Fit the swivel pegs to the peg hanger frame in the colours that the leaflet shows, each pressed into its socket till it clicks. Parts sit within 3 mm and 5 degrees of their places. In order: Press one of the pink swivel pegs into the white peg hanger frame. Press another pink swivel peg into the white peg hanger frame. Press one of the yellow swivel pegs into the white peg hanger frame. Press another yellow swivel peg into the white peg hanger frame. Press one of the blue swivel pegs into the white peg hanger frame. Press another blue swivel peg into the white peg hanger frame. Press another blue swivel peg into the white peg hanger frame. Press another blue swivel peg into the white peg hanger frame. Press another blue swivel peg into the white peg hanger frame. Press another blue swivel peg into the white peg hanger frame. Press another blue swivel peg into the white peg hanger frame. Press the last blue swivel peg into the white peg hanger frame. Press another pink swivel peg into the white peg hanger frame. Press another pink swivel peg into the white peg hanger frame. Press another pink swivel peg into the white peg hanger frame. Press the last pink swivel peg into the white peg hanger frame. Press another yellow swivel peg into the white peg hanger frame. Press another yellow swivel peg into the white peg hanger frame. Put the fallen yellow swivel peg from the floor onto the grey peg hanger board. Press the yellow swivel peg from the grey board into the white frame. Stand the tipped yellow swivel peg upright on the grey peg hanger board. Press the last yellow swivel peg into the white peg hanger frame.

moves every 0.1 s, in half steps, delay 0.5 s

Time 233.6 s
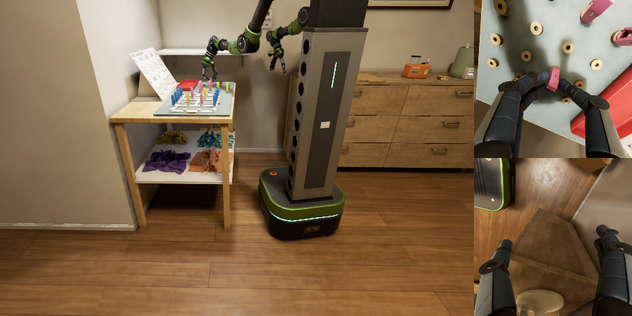C529 R574579742506600503449500586126t500425646i512574647m488574647e607493687 L452590703510599503408511463010t500515645i512488647m488488647e514527638

L496396476t500484494i500513495m500508495
L489400452t500487494i500513494
L480426422t500488495i500514494
L471454394500498500500m500505498
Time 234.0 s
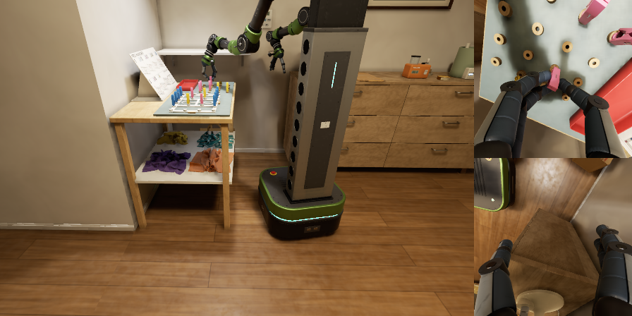C529 R574579742506600503449500586126t500425646i512574647m488574647e607493687 L451586703510599503408511463007t500515645i512489647m488494647e514527638

L466478373
L465490364499498498500t500489495
L464496362499498498500
L464498362499498498500t500491497i500513495m500503499
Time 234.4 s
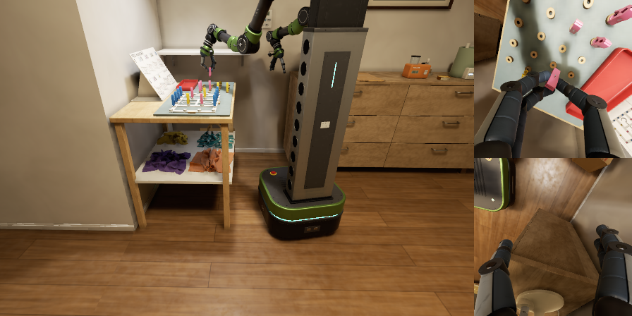C529 R574579742506600503449500586126t500425646i512574647m488574647e607493687 L450570698510599504408510463001t500511644i512489647m488497644e514528636

L464498362t500494498i500512495m500501500
L462498361497498499500
L462498361t500493497m500502499
L464498360497496499500
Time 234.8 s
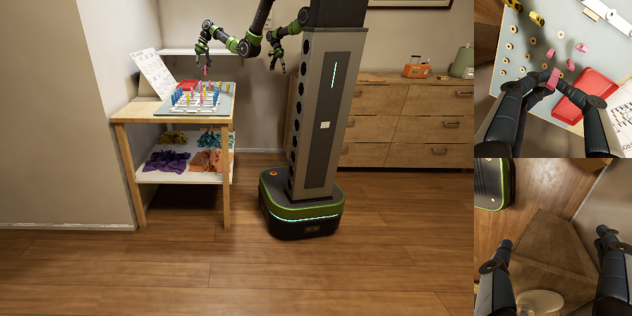C529 R574579741506600503449500586126t500425646i512574647m488574647e607493687 L444567678510599504408511462001t500511644i512489647m488497644e515532627

L462498361
L464498360
L464498362500498500500
L464498362
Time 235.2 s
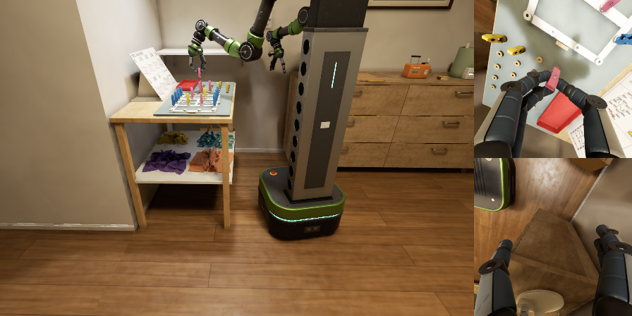C529 R574579741506600503449500586126t500425646i512574647m488574647e607493687 L437567653511599504409512461002t500511644i512489647m488496645e517536615

L464498362499498498500
L462498361497498499500
L462498361
L462498361498498501500
